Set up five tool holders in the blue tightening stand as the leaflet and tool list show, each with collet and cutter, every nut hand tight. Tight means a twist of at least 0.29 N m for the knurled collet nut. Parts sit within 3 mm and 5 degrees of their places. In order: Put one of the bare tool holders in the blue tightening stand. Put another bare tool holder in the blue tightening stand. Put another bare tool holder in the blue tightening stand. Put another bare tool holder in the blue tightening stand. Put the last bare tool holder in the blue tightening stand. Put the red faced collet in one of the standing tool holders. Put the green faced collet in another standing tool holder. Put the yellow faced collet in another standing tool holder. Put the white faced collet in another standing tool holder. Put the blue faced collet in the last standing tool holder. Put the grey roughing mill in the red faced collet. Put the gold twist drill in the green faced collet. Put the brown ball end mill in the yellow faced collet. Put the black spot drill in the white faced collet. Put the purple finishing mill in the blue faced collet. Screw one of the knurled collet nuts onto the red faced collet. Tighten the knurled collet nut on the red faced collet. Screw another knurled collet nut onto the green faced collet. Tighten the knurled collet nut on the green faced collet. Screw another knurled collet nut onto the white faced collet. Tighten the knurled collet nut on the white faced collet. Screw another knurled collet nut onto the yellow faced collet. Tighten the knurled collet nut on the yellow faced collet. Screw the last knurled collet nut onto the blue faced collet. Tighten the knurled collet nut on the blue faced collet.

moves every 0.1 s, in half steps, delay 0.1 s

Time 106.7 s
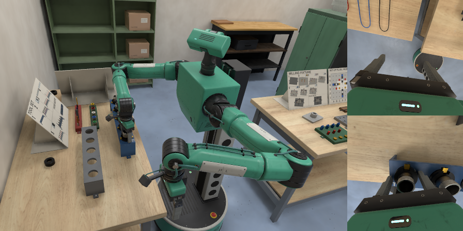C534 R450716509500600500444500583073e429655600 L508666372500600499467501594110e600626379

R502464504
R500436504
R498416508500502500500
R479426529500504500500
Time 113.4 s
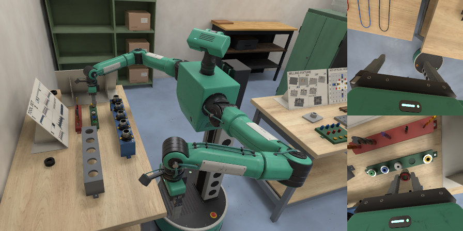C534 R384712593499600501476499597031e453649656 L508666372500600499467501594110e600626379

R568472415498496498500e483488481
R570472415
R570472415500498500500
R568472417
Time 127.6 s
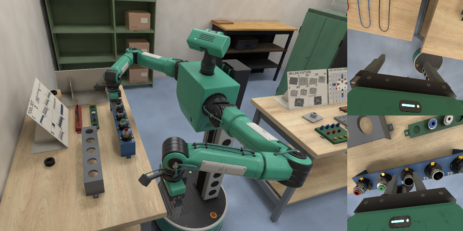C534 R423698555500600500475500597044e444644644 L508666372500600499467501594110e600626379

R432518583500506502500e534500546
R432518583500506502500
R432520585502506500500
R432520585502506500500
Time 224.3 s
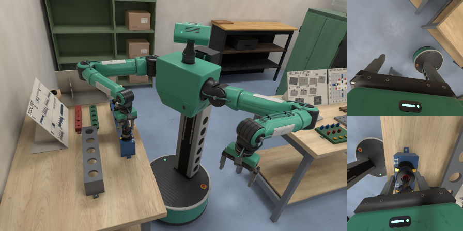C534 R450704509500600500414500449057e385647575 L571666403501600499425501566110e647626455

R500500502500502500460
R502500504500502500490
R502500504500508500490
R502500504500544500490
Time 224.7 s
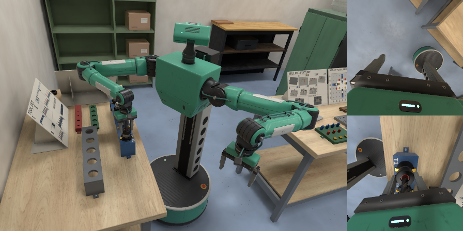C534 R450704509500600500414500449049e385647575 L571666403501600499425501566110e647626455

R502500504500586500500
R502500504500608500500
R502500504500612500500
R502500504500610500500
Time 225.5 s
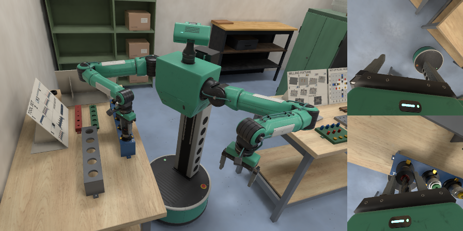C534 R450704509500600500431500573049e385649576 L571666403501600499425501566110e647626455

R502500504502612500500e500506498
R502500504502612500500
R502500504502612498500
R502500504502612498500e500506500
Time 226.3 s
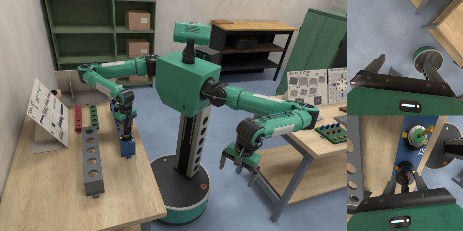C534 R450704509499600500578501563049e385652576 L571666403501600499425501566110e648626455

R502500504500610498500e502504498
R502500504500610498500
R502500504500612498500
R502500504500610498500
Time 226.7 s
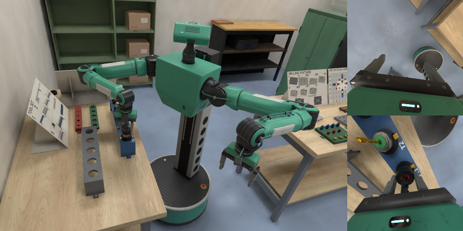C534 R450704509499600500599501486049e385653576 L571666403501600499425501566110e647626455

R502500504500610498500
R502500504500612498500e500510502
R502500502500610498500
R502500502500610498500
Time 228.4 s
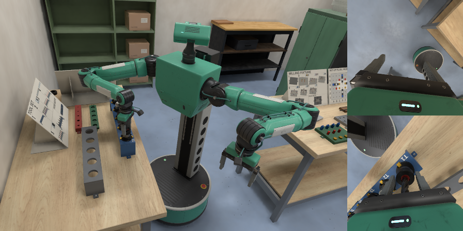C534 R450704509500600500482500402057e386658576 L571666403501600499425501566110e647626455

R500500502500390500500
R500498502498390500500
R502498502498390500500
R500498504498388500500
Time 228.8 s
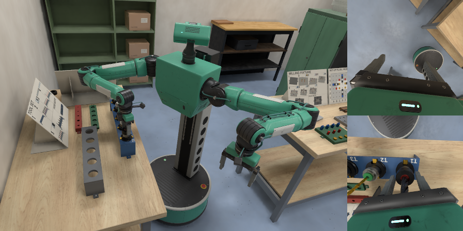C534 R450704509500600500559500419057e385655576 L571666403501600499425501566110e647626455

R500498504500390500500
R500500504500390500500e498488500
R500500502500390500500
R500498502498390500500
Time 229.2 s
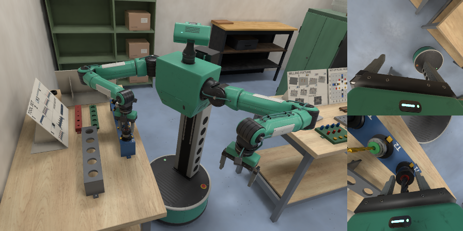C534 R450704509500600500599500489057e385654576 L571666403501600499425501566110e647626455

R500498502498390500500
R500498504498390500500
R500498504500390500500
R500500502500390500500e500486496
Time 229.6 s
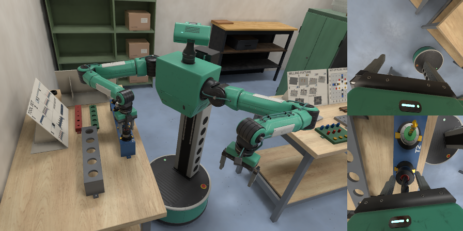C534 R450704509500600500576500565057e385652576 L571666403501600499425501566110e647626455

R500500502500390500500
R500498502498390500500
R500498504498388500500
R500498504500390500500
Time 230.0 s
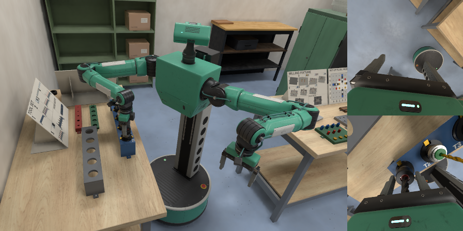C534 R450704509500600500504500600057e385650576 L571666403501600500425501566110e647626455

R500498502500390500500
R500498502500390500500
R500500502500390500500e498490500
R500500502498390500500
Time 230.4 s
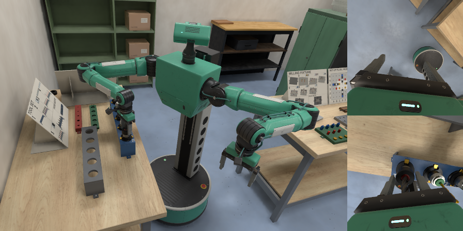C534 R450704509500600500430500571057e385650575 L571666403501600499425501566110e647626455

R500498502498390500500
R500498504500390500500
R500498504500390500500
R500498502500398500500
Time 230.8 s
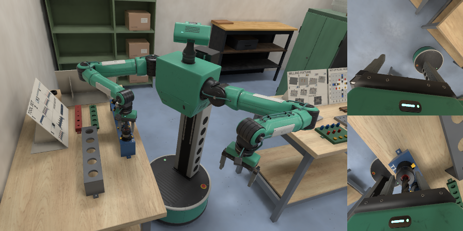C534 R450704509500600500400500497057e385648576 L571666403501600499425501566110e647626455

R500498502500434500500
hold
R500500504
hold
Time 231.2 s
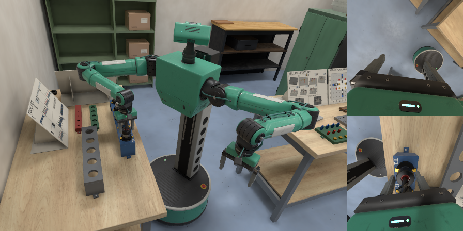C534 R450704509501600501413501450057e385648575 L571666403501600499425501566110e647626455

hold
hold
R500498502498500500460
R500498502498500500460
R500498504500500500460
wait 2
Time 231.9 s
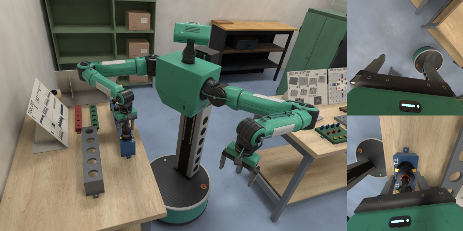C534 R450704509500600500413500450057e385648576 L571666403501600499425501566110e647626455

hold
R502500502500500500490
R502500502500500500490
R502500502500524500490e500498498
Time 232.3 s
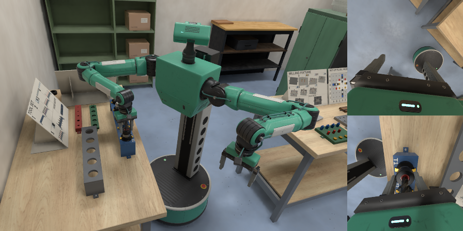C534 R450704509500600500413500450050e385648575 L571666403501600499425501566110e647626455

R502500504500568500500
R502500504500598500500
R502500504500608500500
R502500502500612500500e500500498
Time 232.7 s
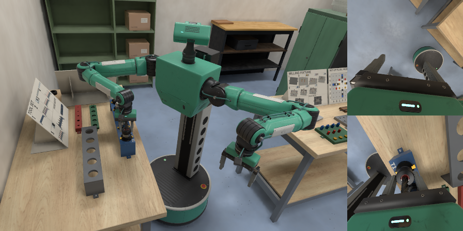C534 R450704509500600500400500500050e385648576 L571666403501600500425501566110e647626455

R502500502500612500500
R502500502500612500500
R502500502500612500500
R502500504502610500500
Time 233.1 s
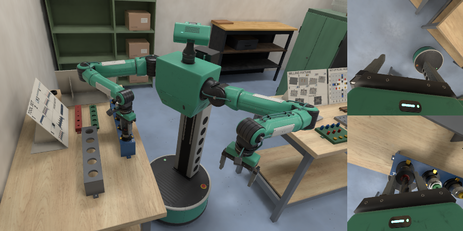C534 R450704509500600500432500573050e385649576 L571666403501600499425501566110e647626455

R502500504502612500500
R502500504502612500500
R502500504500610500500e502502496
R502500504500610500500
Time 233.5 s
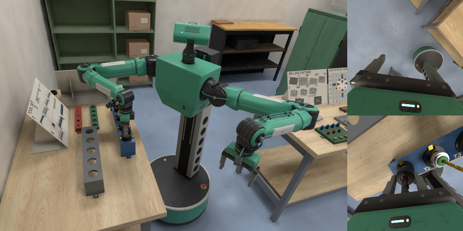C534 R450704509500600500507500600050e385651576 L571666403501600499425501566110e647626455

R502500504500612498500
R502500504500612498500
R502500504500612498500
R502500504502612498500e502502496
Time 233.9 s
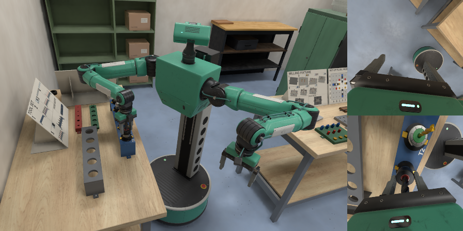C534 R450704509500600499578501563050e385652576 L571666403501600500425501566110e647626455

R502500504502612498500
R502500504500612498500
R502500504500610498500
R502500504500610498500
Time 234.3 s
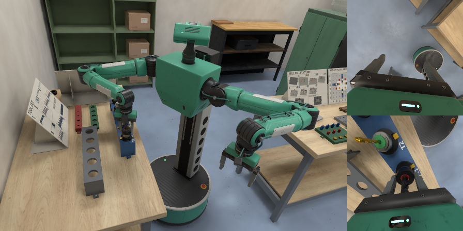C534 R450704509499600500599500486050e385653576 L571666403501600500425501566110e647626455

R502500504500610498500
R502500504500612498500
R502500504500612498500e502510500
R502500504500612498500
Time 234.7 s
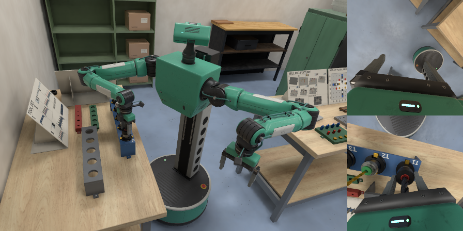C534 R450704509499600500557500418050e385656576 L571666403501600500425501566110e647626455

R502500504500610498500
R502500502500612498500
R502500502500610500500e498506502
R502500502500586500510
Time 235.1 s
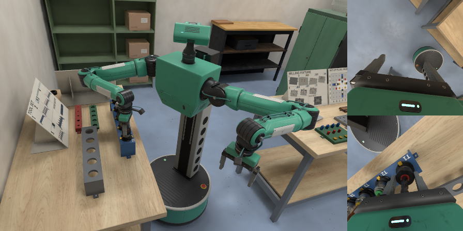C534 R450704509500600500479500402050e386658576 L571666403501600499425501566110e647626455

R502500502500542500507
R500498502
hold
hold
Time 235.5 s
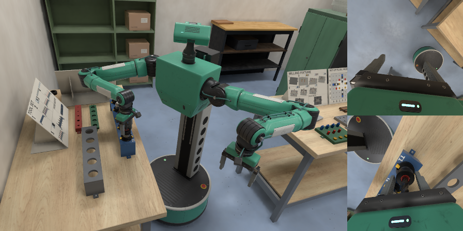C534 R450704509500600500452500412057e386658575 L571666403501600499425501566110e647626455

hold
R500498504498456500500
R500498504498410500500
R500500502500390500500
R500500502500390500500
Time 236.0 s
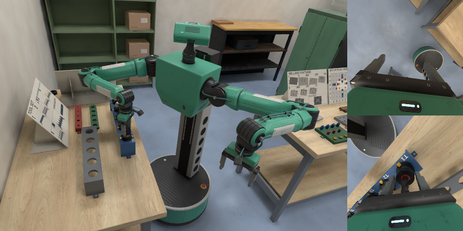C534 R450704509500600500482500402057e386658576 L571666403501600499425501566110e647626455

R500498502500390500500
R500498504498390500500e500486498
R500498504498388500500
R500498504498390500500
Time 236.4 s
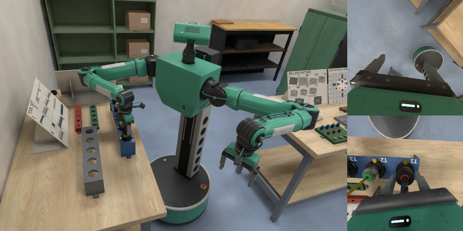C534 R450705509500600500560500420057e385656576 L571666403501600499425501566110e647626455

R500500502500390500500
R500500502500390500500
R500498502500390500500e500486496
R500498504498390500500
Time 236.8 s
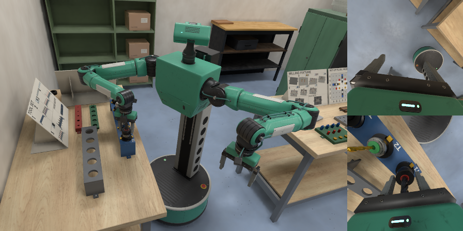C534 R450705509500600500599500490057e385654576 L571666403501600499425501566110e647626455

R500498502498390500500
R500500504500390500500
R500498502500390500500
R500498502498390500500
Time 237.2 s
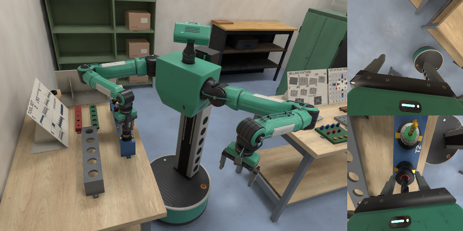C534 R450705509500600500576500565057e385652575 L571666403501600499425501566110e647626455

R500498502498390500500
R500498504500390500500e498488500
R500498504500388500500
R500498502500390500500
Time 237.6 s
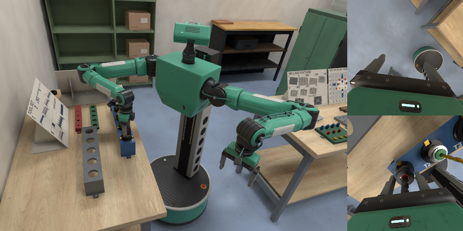C534 R450704509500600500504500600057e385651576 L571666403501600499425501566110e647626455

R500500502500390500500
R500500502500390500500
R500498502498390500500e498490502
R500498502498390500500
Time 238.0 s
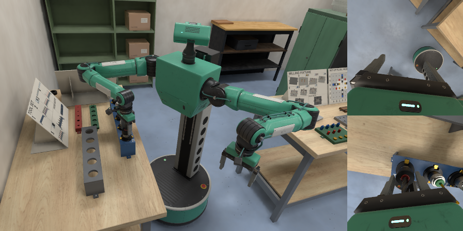C534 R450705509500600500429500571057e385650575 L571666403501600499425501566110e647626455

R500498504500390500500
R500500504500390500500
R500500502500390500500
R500498504500398500500
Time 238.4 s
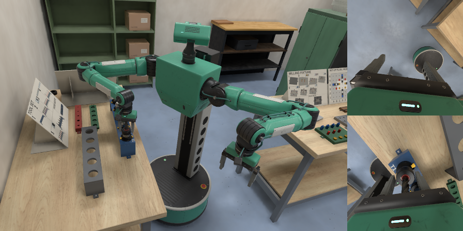C534 R450704509500600500400500496057e385648576 L571666403501600499425501566110e647626455

R500498504500434500500
hold
hold
hold
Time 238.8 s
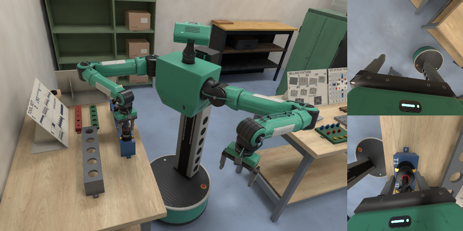C534 R450704509500600500414501449057e385648575 L571666403501600499425501566110e647626455

R500498502498500500460
R500498502498500500460
R500498502500500500460
R502500504500500500490
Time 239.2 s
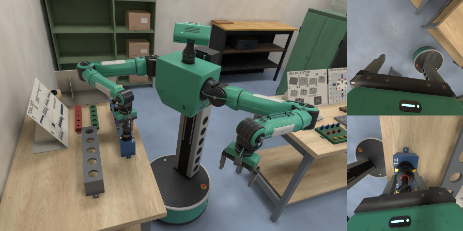C534 R450704509500600500414500449049e385648576 L571666403501600499425501566110e647626455

R502500504500524500490e500494498
R502500504500568500490
R502500504500600500500
R502500504500610500500
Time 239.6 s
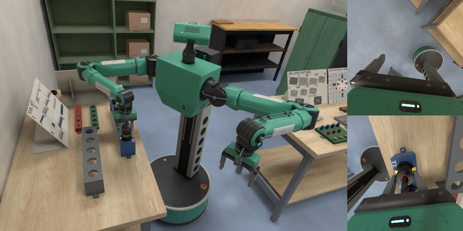C534 R450704509500600500402500479049e385647576 L571666403501600500425501566110e647626455

R502500504500610500500
R502500504502612500500
R502500504502612500500e498502500
R502500504500612500500
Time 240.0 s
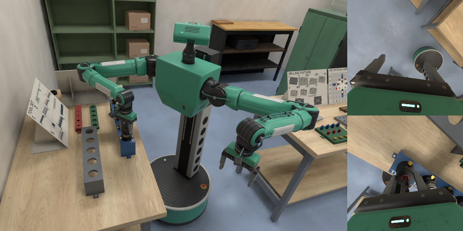C534 R450704509500600500418500557049e385649576 L571666403501600499425501566110e647626455

R502500504500612500500
R502500504500612500500
R502500504500612500500
R502500504500612498500e502502498
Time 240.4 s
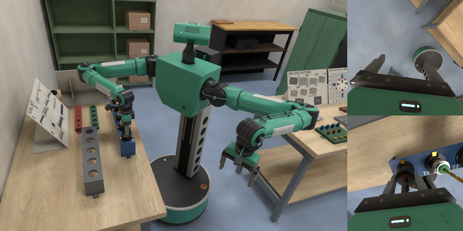C534 R450705509500600500486500599049e385650576 L571666403501600499425501566110e647626455

R502500504500612498500
R502500504500612498500
R502500504500612498500
R502500504502610498500
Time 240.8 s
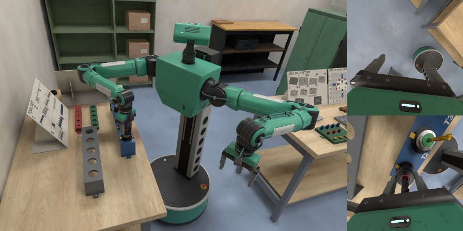C534 R450705509500600499564501577049e385651576 L571666403501600499425501566110e647626455

R502500504502610498500
R502500504502612498500
R502500504500612498500e504506496
R502500502500612498500
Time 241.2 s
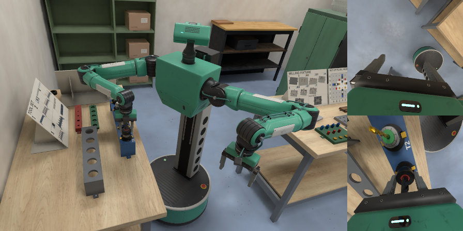C534 R450705509499600500600501506049e385654576 L571666403501600499425501566110e647626455

R502500502500612498500
R502498502500612498500
R502498502500610498500
R502498502500610498500e498506504
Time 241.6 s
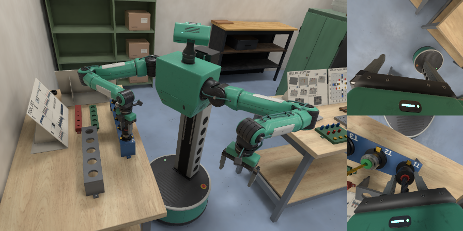C534 R450705509499600500573501431049e385655575 L571666403501600499425501566110e647626455

R502498502500612498500
R502498502500612498500
R502498502500612500500
R502498502500612500500
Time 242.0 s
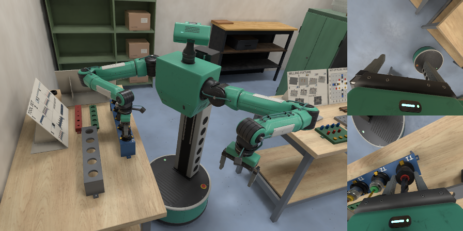C534 R450705509500600500499500400049e386657576 L571666403501600499425501566110e647626455

R500498504500586500510
R502498504498542500508
hold
R500500502
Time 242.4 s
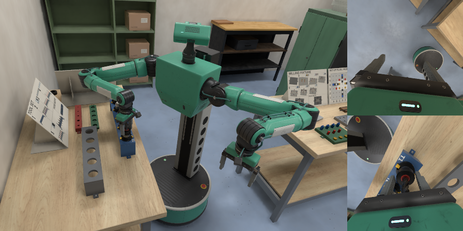C534 R450705509500600500451500413057e386659576 L571666403501600500425501566110e647626455

hold
hold
hold
R500498502500454500500e498488498
R500498502500410500500
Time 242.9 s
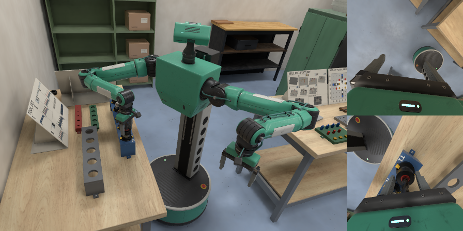C534 R450705509500600500451500413057e386659576 L571666403501600499425501566110e647626455

R500498502500392500500
R500498504500390500500
R500498504500390500500
R500498504498390500500
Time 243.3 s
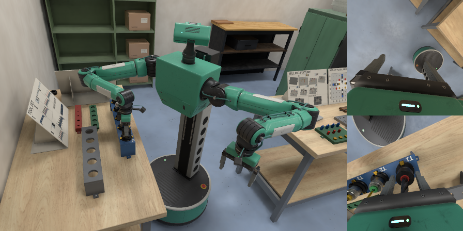C534 R450705509500600500522500403057e386657576 L571666403501600499425501566110e647626455

R500498502498388500500e498484500
R498498502500388500500
R500500502500390500500
R500500504498390500500
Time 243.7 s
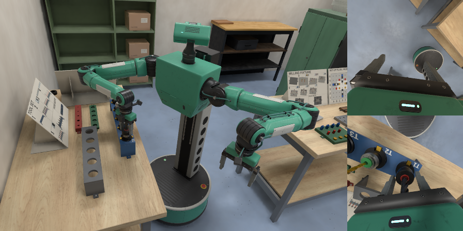C534 R450705509500600500587500450057e385654576 L571666403501600499425501566110e647626455

R500498504498390500500
R500498504500390500500
R500498502500390500500
R500498502498390500500e502488496
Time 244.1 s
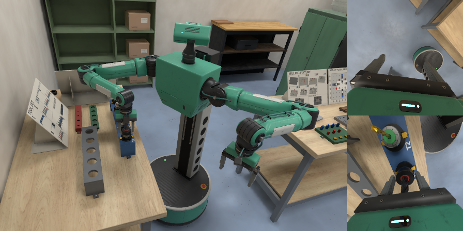C534 R450705509500600500595500530057e385653576 L571666403501600499425501566110e647626455

R500500502498390500500
R500500504500390500500
R500498504500390500500
R500498502500390500500
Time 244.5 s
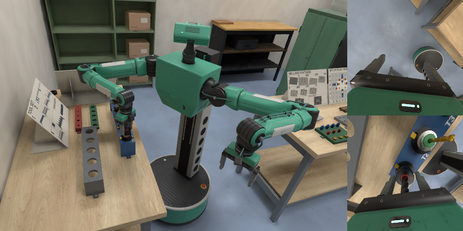C534 R450705509500600500544500590057e385652576 L571666403501600499425501566110e647626455

R500498502500390500500e498490500
R500498502500390500500
R500498502498390500500
R500500502498390500500
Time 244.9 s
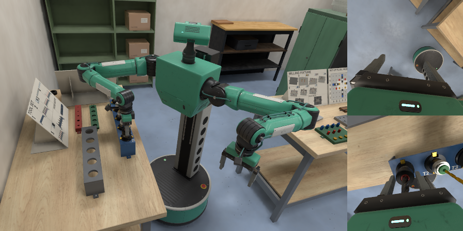C534 R450705509500600500464500593057e385650575 L571666403501600499425501566110e647626455

R500500504500390500500
R500498504500390500500
R500498502500390500500e500486496
R500498502500390500500
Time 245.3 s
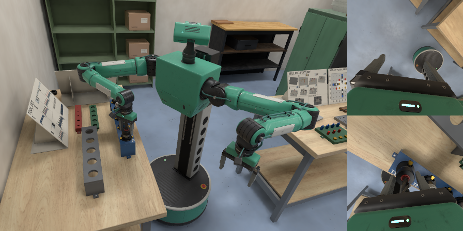C534 R450705509500600500407500537057e385649576 L571666403501600499425501566110e647626455

R500498502500390500500
R500498504498398500500
R500500504498436500500
R500500504500476500500
